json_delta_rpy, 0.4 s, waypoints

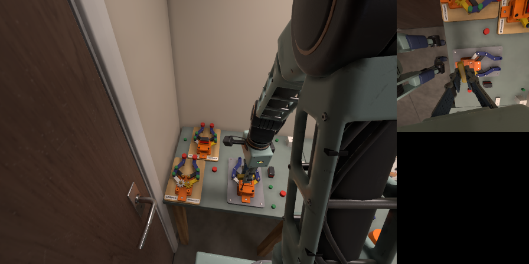R 363 30 950, 0 -1 -100, 98 20 0, 14. Base. Camera -2 146 1536, 68 10 -73, 14 -99 0

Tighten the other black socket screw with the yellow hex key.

{"arm": {"position": {"x": -0.8, "y": -0.3, "z": -4.0}, "rotation": {"roll": 0.0, "pitch": 0.1, "yaw": -16.1}, "grip": 0.00}, "base": {"forward": 0.0, "left": -0.1, "turn_left": 0.0}}
